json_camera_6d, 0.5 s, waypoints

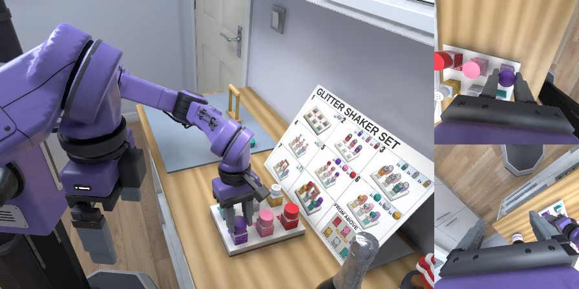R -133 103 420, -1 81 59, 9 -59 81, 94. L 51 179 723, 10 88 46, -92 25 -29, 34. Base. Camera 654, 1 -81 -59
{"right": {"position": [-0.133, 0.103, 0.420], "rotation": [-0.996, -0.057, 0.070, 0.090, -0.586, 0.806], "gripper": 0.094}, "left": {"position": [0.051, 0.179, 0.723], "rotation": [0.373, 0.398, -0.838, -0.923, 0.254, -0.290], "gripper": 0.034}, "base": [0.000, 0.000, 0.000]}

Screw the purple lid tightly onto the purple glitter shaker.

{"right": {"position": [-0.132, 0.103, 0.420], "rotation": [-0.996, -0.057, 0.070, 0.090, -0.585, 0.806], "gripper": 0.094}, "left": {"position": [0.052, 0.180, 0.726], "rotation": [-0.366, 0.398, -0.841, -0.930, -0.186, 0.316], "gripper": 0.024}, "base": [0.000, 0.000, 0.000]}
